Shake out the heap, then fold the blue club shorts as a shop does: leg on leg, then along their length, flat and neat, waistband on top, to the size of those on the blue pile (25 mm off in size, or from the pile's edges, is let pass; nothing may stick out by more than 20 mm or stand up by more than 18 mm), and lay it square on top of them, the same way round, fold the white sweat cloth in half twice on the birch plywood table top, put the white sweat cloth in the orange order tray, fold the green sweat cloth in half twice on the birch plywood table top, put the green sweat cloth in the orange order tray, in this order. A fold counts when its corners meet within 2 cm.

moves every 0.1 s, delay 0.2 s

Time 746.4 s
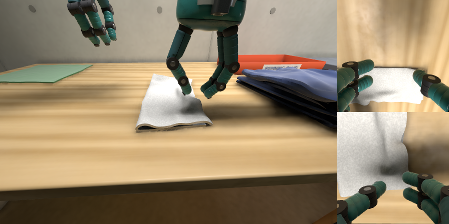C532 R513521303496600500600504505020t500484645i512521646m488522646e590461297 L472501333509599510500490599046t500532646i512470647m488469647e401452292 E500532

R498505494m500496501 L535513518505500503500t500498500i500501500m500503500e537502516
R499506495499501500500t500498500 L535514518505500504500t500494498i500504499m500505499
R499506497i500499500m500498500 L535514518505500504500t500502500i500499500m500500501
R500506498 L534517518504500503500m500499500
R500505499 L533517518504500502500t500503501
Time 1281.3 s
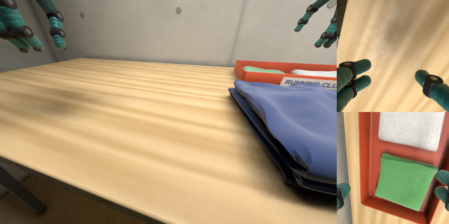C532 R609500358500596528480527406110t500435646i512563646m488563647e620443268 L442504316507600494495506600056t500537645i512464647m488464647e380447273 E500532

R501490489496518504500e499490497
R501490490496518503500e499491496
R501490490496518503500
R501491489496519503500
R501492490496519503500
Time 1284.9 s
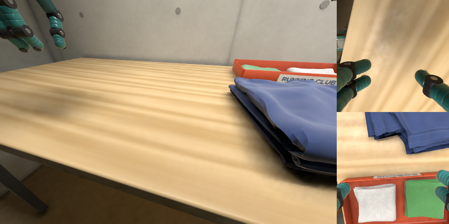C532 R609478330495599487405500531110t500435646i512563646m488563647e616430262 L443500313506600494495506600056t500537645i512464647m488464647e379443269 E500532

B474534481
B472536480
B471537479
B471537478
B471538478
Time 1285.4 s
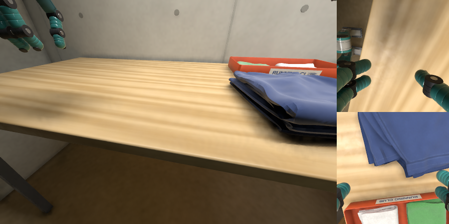C532 R608480334495599487405500531110t500435646i512563646m488563647e615432265 L442503318506600494496506600056t500537645i512464647m488464647e378446274 E500532

B471537478
B471536479
B473535480
B475533481
B477529483
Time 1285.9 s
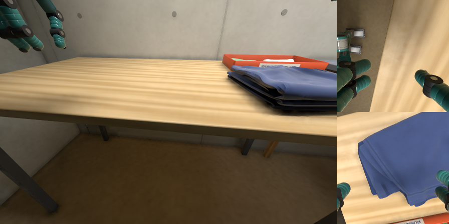C533 R606484331495599487405500532110t500435646i512563646m488563647e613437265 L440507316506600494497506600056t500537645i512464647m488464647e376450274 E500532

B479526485
B482522487
B485519489
B489514492
B492510494
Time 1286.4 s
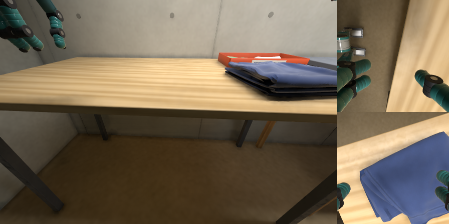C532 R608482333496599487405500531110t500435646i512563646m488563647e615434266 L441504317507600495496506600056t500537645i512464647m488464647e378447274 E500532

hold
hold
hold
hold
hold
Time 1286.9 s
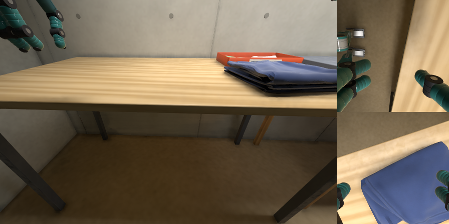C532 R610480336496599487405500531110t500435646i512563646m488563647e618432270 L443502318507600495495506600056t500537645i512464647m488464647e381445275 E500532

hold
hold
hold
hold
hold
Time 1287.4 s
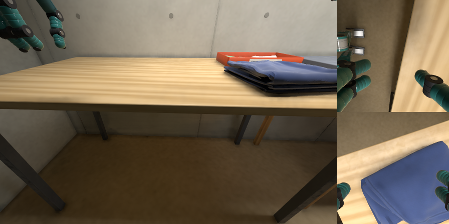C532 R609480336496599487405500531110t500435646i512563646m488563647e618432269 L443502318507600495495506600056t500537645i512464647m488464647e380445275 E500532

hold
hold
hold
hold
hold
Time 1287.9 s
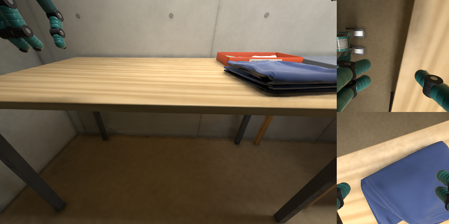C532 R609480336496599487405500531110t500435646i512563646m488563647e618432269 L443502318507600495495506600056t500537645i512464647m488464647e380445275 E500532

done
